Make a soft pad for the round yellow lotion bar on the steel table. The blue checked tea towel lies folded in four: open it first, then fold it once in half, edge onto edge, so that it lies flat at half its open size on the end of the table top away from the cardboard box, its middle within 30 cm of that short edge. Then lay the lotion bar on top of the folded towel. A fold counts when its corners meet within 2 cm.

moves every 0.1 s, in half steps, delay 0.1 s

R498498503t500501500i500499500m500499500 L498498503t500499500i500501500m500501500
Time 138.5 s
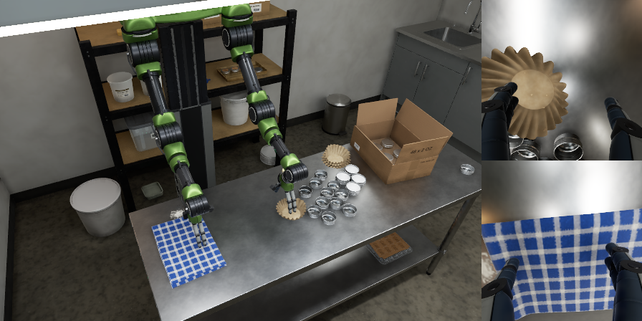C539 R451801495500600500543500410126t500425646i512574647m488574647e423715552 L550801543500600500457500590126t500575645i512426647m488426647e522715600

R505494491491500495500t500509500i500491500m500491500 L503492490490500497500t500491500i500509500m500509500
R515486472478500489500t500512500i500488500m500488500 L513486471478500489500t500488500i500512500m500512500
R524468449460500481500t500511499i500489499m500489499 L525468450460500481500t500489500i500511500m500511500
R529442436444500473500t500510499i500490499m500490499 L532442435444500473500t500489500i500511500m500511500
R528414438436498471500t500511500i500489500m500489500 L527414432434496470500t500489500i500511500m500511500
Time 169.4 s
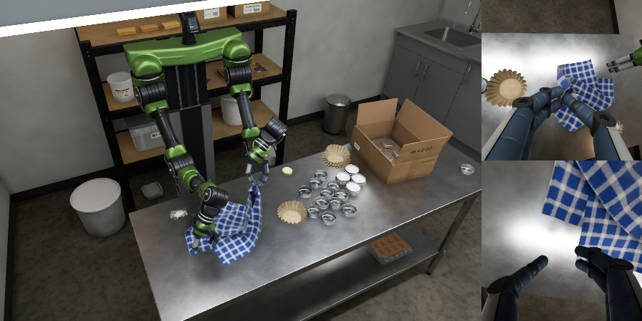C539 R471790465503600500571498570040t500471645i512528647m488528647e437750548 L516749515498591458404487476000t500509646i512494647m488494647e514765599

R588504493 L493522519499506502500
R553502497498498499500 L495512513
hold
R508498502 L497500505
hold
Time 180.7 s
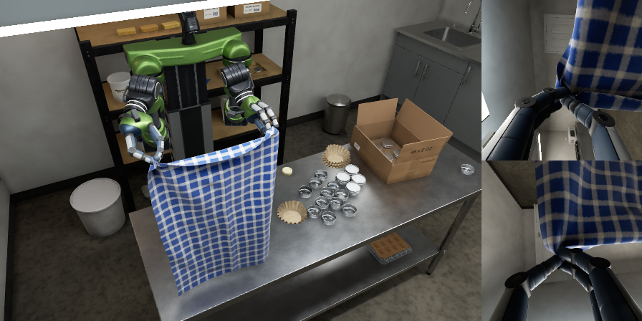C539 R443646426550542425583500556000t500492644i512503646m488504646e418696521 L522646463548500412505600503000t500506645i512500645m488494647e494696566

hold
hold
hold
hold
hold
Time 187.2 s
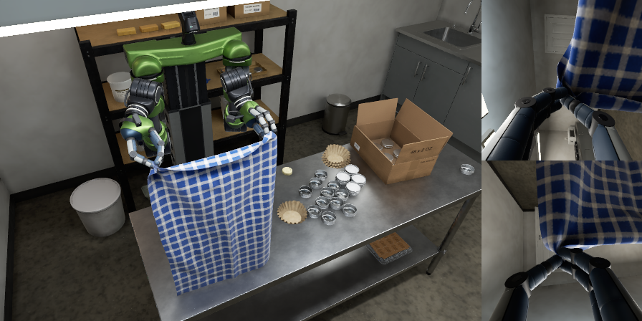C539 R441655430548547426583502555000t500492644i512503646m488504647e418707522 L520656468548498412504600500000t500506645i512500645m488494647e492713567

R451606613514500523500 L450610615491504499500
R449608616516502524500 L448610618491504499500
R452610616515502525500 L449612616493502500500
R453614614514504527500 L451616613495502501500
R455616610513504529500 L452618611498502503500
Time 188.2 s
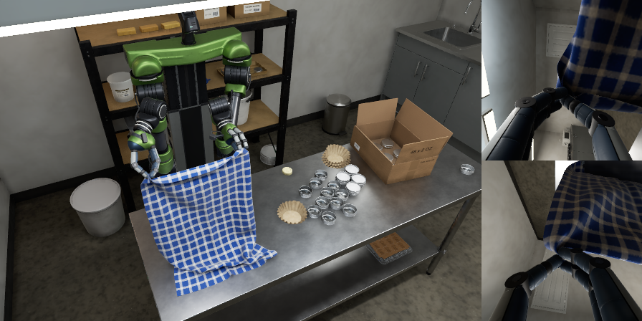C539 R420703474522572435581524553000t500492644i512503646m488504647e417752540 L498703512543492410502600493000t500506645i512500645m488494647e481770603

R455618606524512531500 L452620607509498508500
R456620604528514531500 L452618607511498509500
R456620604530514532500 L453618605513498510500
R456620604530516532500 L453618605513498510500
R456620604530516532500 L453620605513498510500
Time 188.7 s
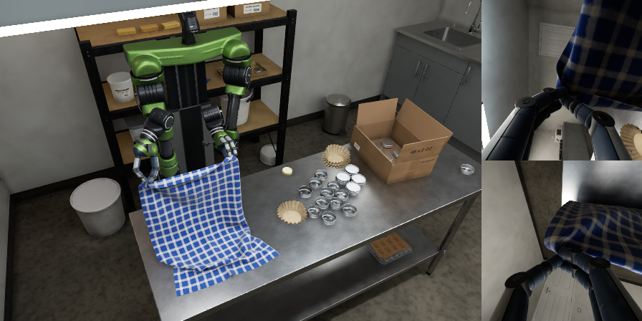C539 R410728495500584446579532551000t500492644i512503646m488504647e415770559 L488728533543500410496600499000t500506645i512500645m488494647e481784630

R454620603531514530500 L453620605514498511500
R454620603533514527500 L453620605515498514500
R455620602534512525500 L453618605516496516500
R455620602537512524500 L453618605516498516500
R454620600537512524500 L453618605515498518500
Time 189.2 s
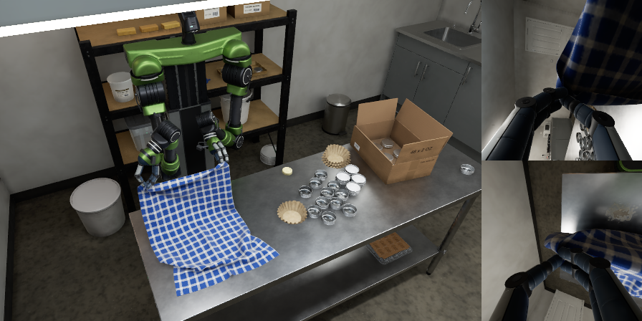C539 R401751514480591464578537551000t500492644i512503646m488504647e409782579 L479751552544512411488599507000t500506645i512500645m488494647e488789651

R453620602536512522500 L454618603516500519500
R453620602535510516500 L454618603523504521500
R453618602532508510500 L454618603532508521500
R453618602528506503500 L454618603540514522500
R451620601526506499500 L454618603545518522500
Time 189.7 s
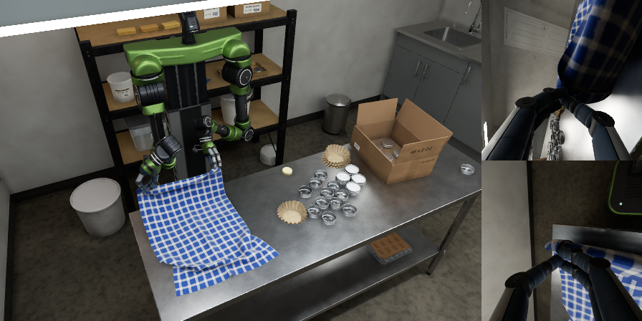C539 R390778537465593491577534555000t500492644i512503646m488504647e394790612 L468778575540532414474594523000t500506645i512500645m488494647e505788671

R450620603525506497500 L454616603548520524500
R451616601524506496500 L454614600548520524500
R459600587522504495500 L459598587543518521500
R469578570516502496500 L468578569535514516500
R480548544511502497500 L479548543
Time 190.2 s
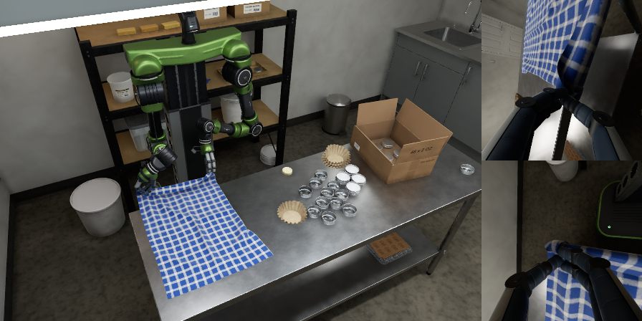C539 R380802557467594508579523557000t500492644i512503646m488504647e385786638 L459802595522562425466577554000t500505645i512500645m488494647e516786677

hold
L496508507505502503500
R499502502
hold
hold
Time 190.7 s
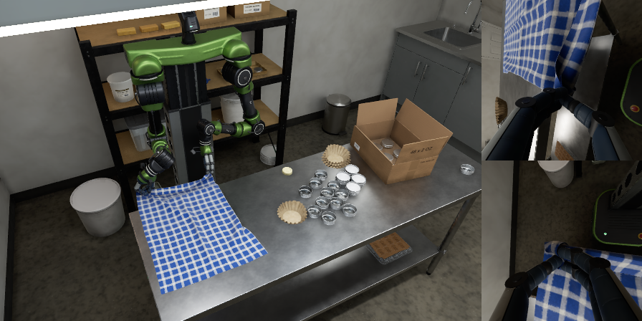C539 R379806561468594512580520557000t500492644i512503646m488504647e384784641 L457806599518568429465572560000t500505645i512500645m488494647e517785678

hold
hold
R499500497 L498500496
R499502495
L498500496
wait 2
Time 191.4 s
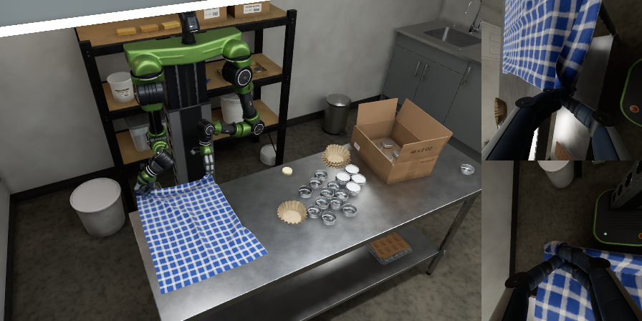C539 R378806560468594512580520557000t500492644i512503646m488504647e384785641 L456806599517568429465572560000t500505645i512500645m488494647e516785678

hold
hold
hold
hold
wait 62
R508480486495500501500 L507482485491502492500
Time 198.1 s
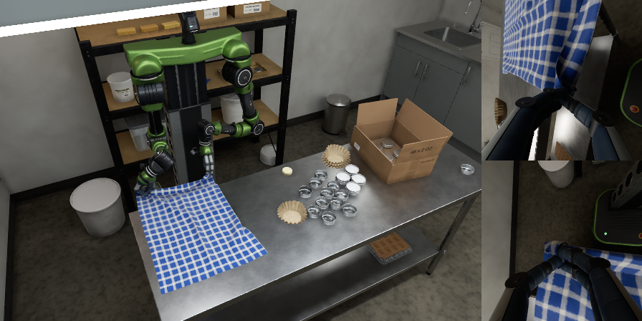C539 R378806560468594512580520557000t500492644i512503646m488504647e384785641 L456806599517568429465572560000t500505645i512500645m488494647e516785678

R516458470491500504500 L514462469481504484500
R527430447485500505500 L526434445469506474500
R535410430480500507500 L535414430461508467500
R539398419477500507500 L539402419455508462500
R543392414476498509500 L542396415453506458500
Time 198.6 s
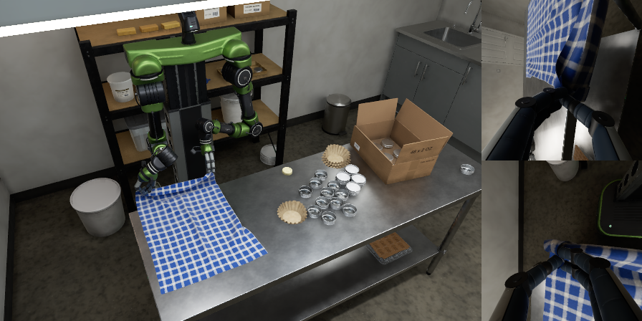C539 R383795551465594503579528555000t500492644i512503646m488504647e386787631 L461795589523552418478585548000t500505645i512500645m488494647e514786676

R543392414475496506500 L542394415457504455500
R543390416476496502500 L542392415463504457500
R542390415474494493500 L542392415473504456500
R542390415474494489500 L543392414482504456500
R540390414473492486500 L544392412486504457500
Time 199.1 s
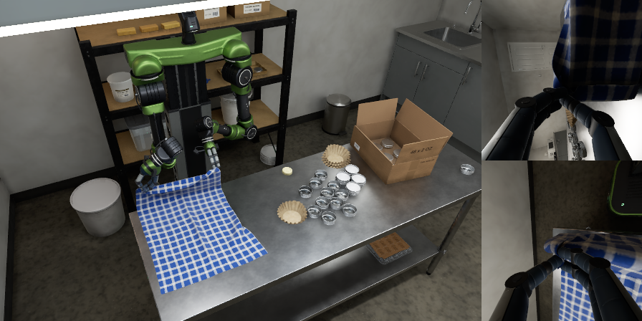C539 R393770531465592484577538551000t500492644i512503646m488504647e400789600 L471771569530520407511597524000t500505645i512500645m488494647e502789669

R539390416472492485500 L542392411489502456500
R539390416471490482500 L542392411491502457500
R539390416470488480500 L543392414495500457500
R539390416468488476500 L543392414500500461500
R539392416467486473500 L543390414504498463500
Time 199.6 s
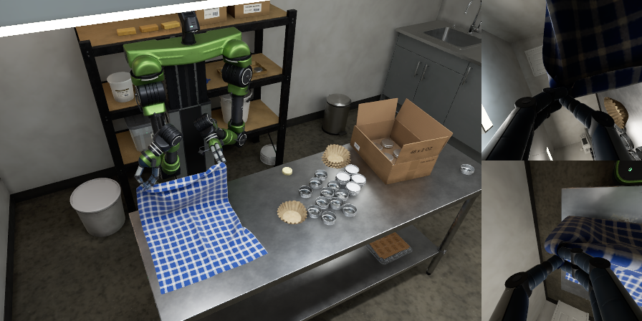C539 R401750514477591466579538549000t500492644i512503646m488504647e409783580 L479751552532507406537591519000t500505645i512500645m488494647e491790656

R539392416465486472500 L543390414506498464500
R538392418466484470500 L543390414507498465500
R539390416467486469500 L543390414509496466500
R539390416469486470500 L544390415510496468500
R540390414474488470500 L544390412513494471500
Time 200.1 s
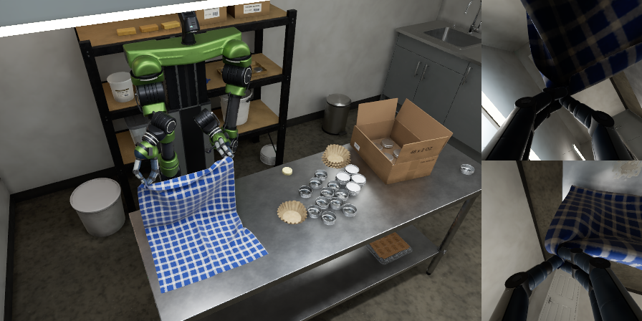C539 R410726493502583444582531549000t500492644i512503646m488504647e415768556 L488726531535504406560576525000t500505645i512500645m488494647e478782625

R540392414476488469500 L544390412516494473500
R540392414478490470500 L544388412520492475500
R540392414480490472500 L544390415520492475500
R542392415480490472500 L544390415518494474500
R542392415480490472500 L544390415515496474500
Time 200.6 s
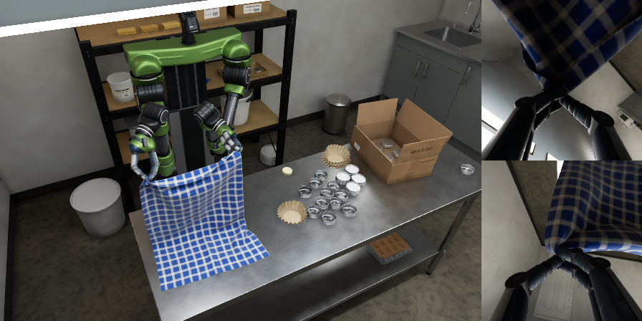C539 R419704474523571433583521551000t500492644i512503646m488504647e416752539 L497704512541509409571559538000t500504645i512500645m488494647e474764598

R542392415480492472500 L544390415513498475500
R542392415481492473500 L546390416513500475500
R543392414481492473500 L544390415511502474500
R541396417483494474500 L543394416511502474500
R536410428484494476500 L539408428508502479500
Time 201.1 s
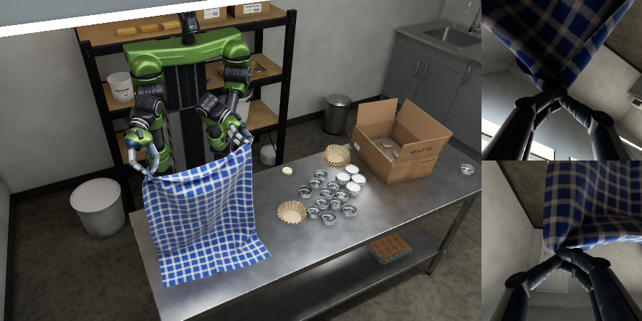C539 R427684458538558428583512554000t500492644i512503646m488504647e415738531 L506684496543511410579543543000t500504645i512499645m488494647e476747583

R528430445488496481500 L530428446506502483500
R518456466491498488500 L519454469
hold
hold
L501496503
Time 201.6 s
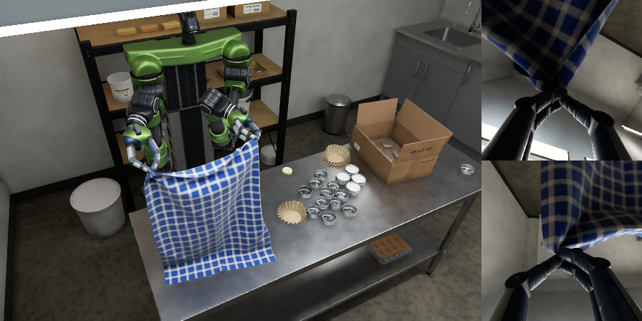C539 R432673448545549425583507555000t500492644i512503646m488504647e415728526 L511673486543510410583534544000t500504645i512499645m488494647e479734575

hold
hold
hold
hold
R503496507 L503498507
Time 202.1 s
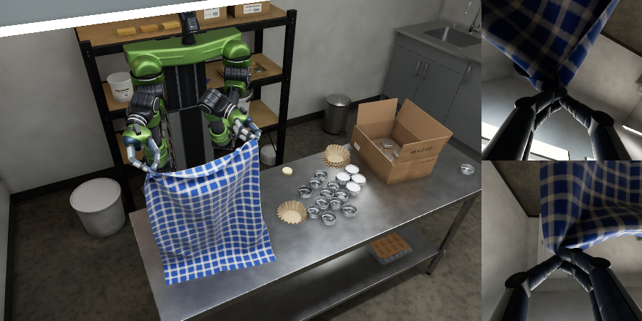C539 R432673448545549425583507555000t500492644i512503646m488504647e415728526 L511673486543510410583534544000t500504645i512499645m488494647e479734575

R504496509
L503498507
hold
hold
R501498503
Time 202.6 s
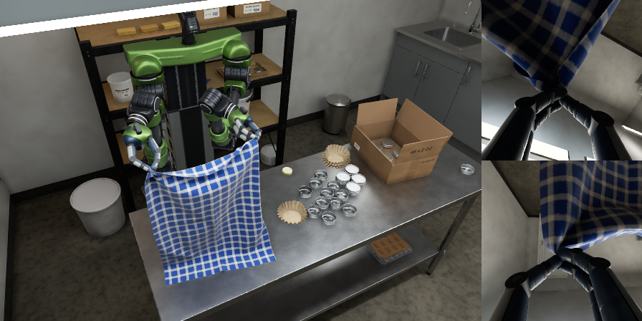C539 R432673449545548425583507555000t500492644i512503646m488504647e416728526 L511673486543510410583534543000t500504645i512499645m488494647e479734575

hold
hold
hold
hold
hold
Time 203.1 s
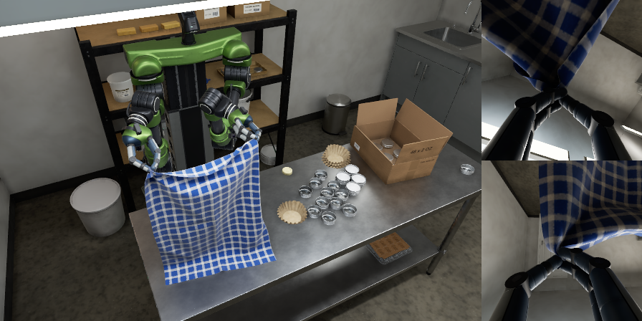C539 R432673448545549425583507555000t500492644i512503646m488504647e415728526 L511673486543510410583534543000t500504645i512499645m488494647e479734575

hold
hold
hold
hold
hold
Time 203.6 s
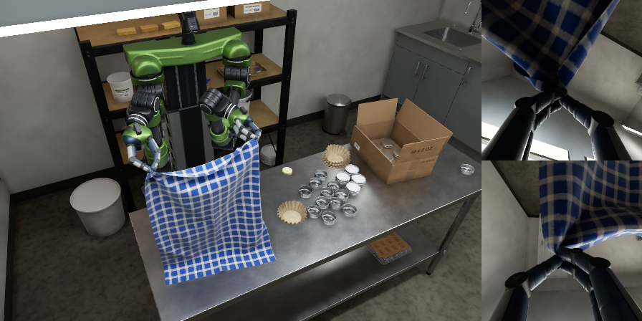C539 R432673448545549425583507555000t500492644i512503646m488504647e415728526 L511673486543510410583534543000t500504645i512499645m488494647e479734575

hold
hold
hold
hold
hold
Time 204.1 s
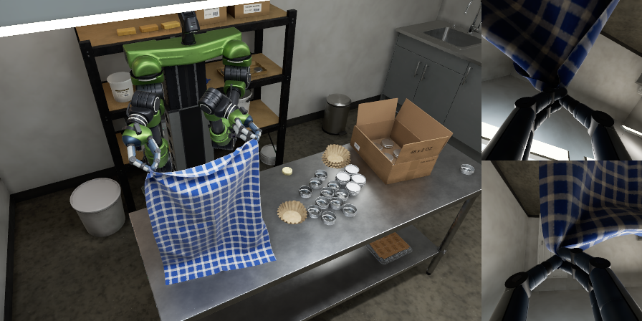C539 R432673448545549425583507555000t500492644i512503646m488504647e415728526 L511673486543510410583534543000t500504645i512499645m488494647e479734575

hold
hold
L504498505500512500500
L506498506500524500500
L509498508500540500500
L512498507500552500500
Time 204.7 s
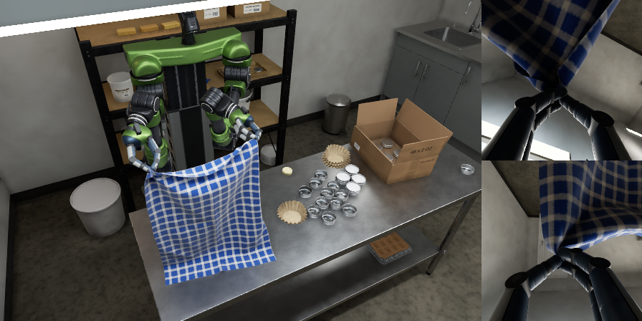C539 R432673448545549425583507555000t500492644i512503646m488504647e415728526 L511673486536510407586534537000t500504645i512499645m488494647e483736576

L512498507498560499500
L512498507498564499500
L509498508498566499500
L509496508498566499500
L510498506500566500500
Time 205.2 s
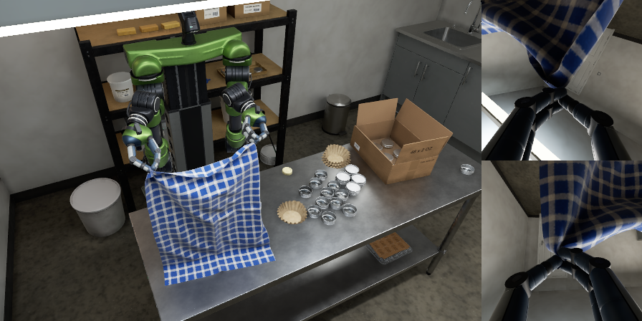C539 R432673448545549425583507555000t500492644i512503646m488504647e415728526 L512673486499510400594534502000t500503644i512499645m488498646e495740577

L510498506500566500500
L511498504500566500500
L511498504500566500500t500494497i500504498m500505497
L511498504500568500500
L511498504499566502500t500494498i500503499m500504498
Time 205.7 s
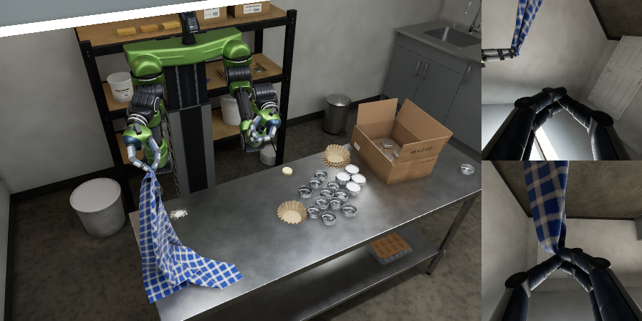C539 R432673448545549425583507555000t500492644i512503646m488504647e415728526 L512673487455510411585534460000t500503644i512498645m488498646e514739579

L510496503499556502500t500497499i500501499m500502499
L510498503499544502500t500499500i500499500m500501500
Lt500500499i500499500m500500499
L502498504500514500500m500501499
Li500501500
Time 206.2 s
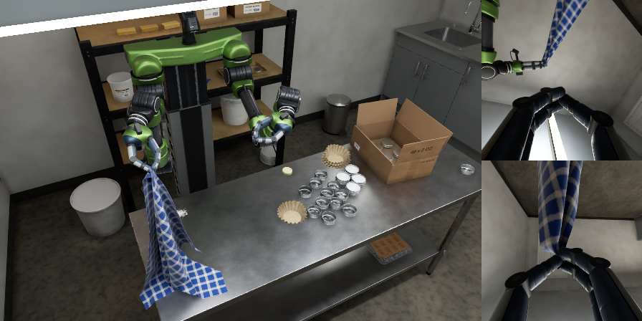C539 R433673448545549425583507555000t500492644i512503646m488504647e415728526 L514673487425509434565534432000t500505645i512496646m488496646e526734580

Lt500498500
Lm500502500
hold
Lt500499499
Lt500500499m500501499
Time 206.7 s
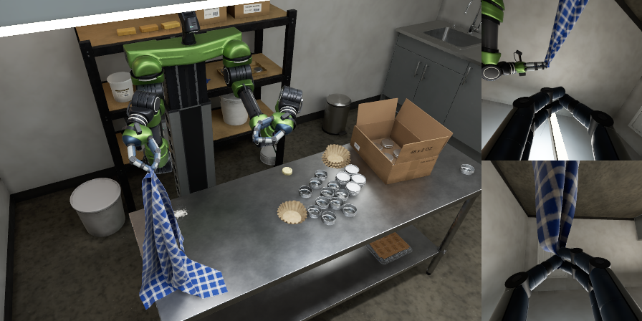C539 R432673448545549425583507555000t500492644i512503646m488504647e415728526 L514673487424510435564534431000t500504645i512496646m488496647e526733580

L499498502
L496498502t500498499m500502499
hold
hold
L501500503
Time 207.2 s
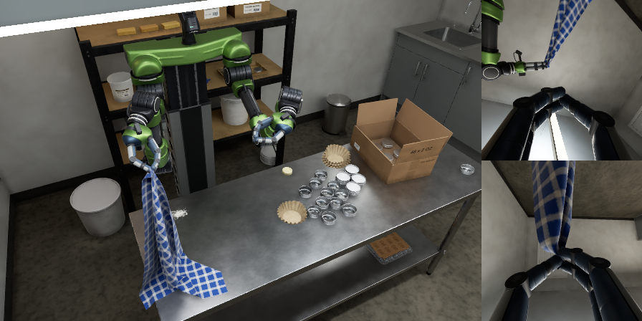C539 R432673448545549425583507555000t500492644i512503646m488504647e415728526 L513673487424510435564534431000t500505645i512497646m488496646e526733580

Lm500502499
hold
hold
hold
L500498504
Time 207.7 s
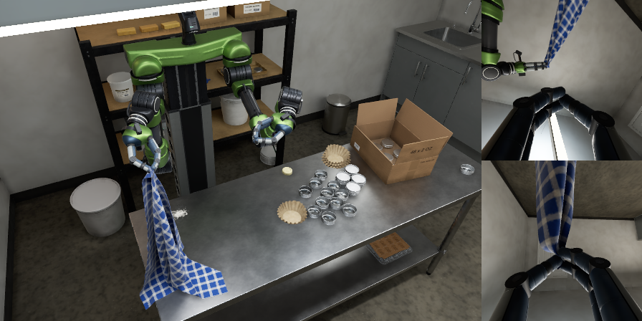C539 R432673448545549425583507555000t500492644i512503646m488504647e415728526 L513673487424510435564534431000t500505645i512497646m488496646e526733580

hold
hold
hold
hold
hold
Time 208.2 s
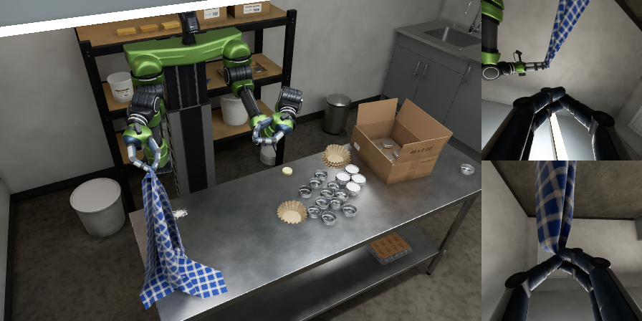C539 R432673448545549425583507555000t500492644i512503646m488504647e415728526 L513673487424510435564534431000t500505645i512497646m488496646e526733580

hold
hold
hold
hold
hold
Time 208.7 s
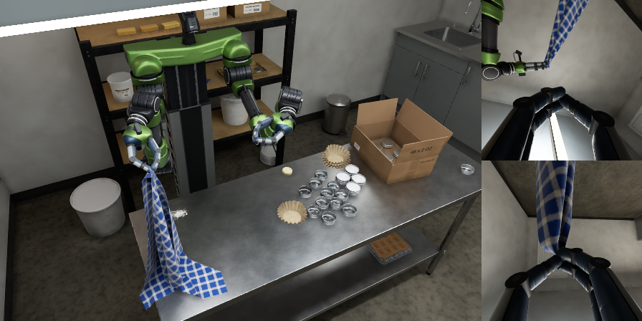C539 R432673448545549425583507555000t500492644i512503646m488504647e415728526 L513673487424510435564534431000t500505645i512497646m488496646e526733580

hold
hold
hold
hold
hold
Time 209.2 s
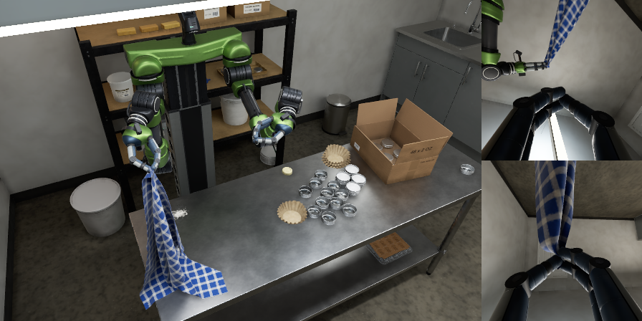C539 R432673448545549425583507555000t500492644i512503646m488504647e415728526 L513673487424510435564534431000t500505645i512497646m488496646e526733580

hold
hold
hold
hold
hold
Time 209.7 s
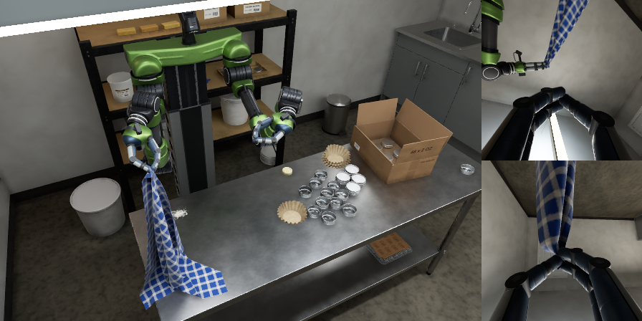C539 R432673448545549425583507555000t500492644i512503646m488504647e415728526 L513673487424510435564534431000t500505645i512497646m488497646e526733580

hold
hold
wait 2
L494526499499502495500t500499500i500499500m500500499
L488556493498506487500t500509501i500490501m500491501
L481598484500510477500t500520501i500481501m500481501
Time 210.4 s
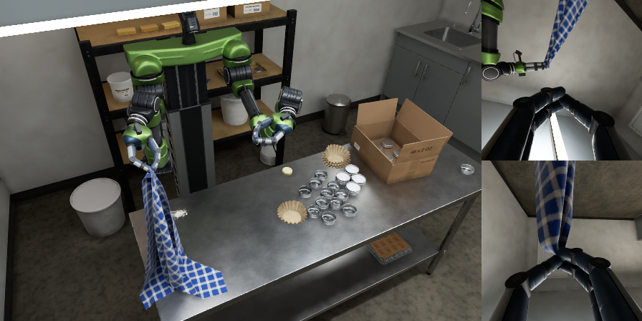C539 R432673448545549425583507555000t500492644i512503646m488504647e415728526 L513674487424510435564533431000t500505645i512497646m488496646e526734580

L478626478500512469500t500523501i500477501m500478501
L473646475497514466500t500516500m500483500
L472652474498516464500
L470654473498516464500
L472654474499516462500
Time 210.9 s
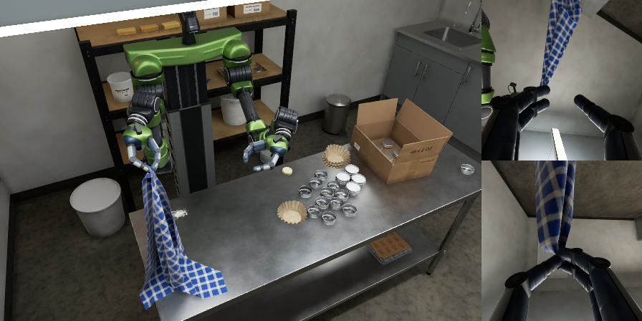C539 R432673448545549425583507555000t500492644i512503646m488504647e415728526 L508702481422527443562518424039t500529646i512472647m488473647e519746585

L469656474499516462500
L469656474497516463500
L469654474497514463500
L471650475498514464500
L476630478500512469500
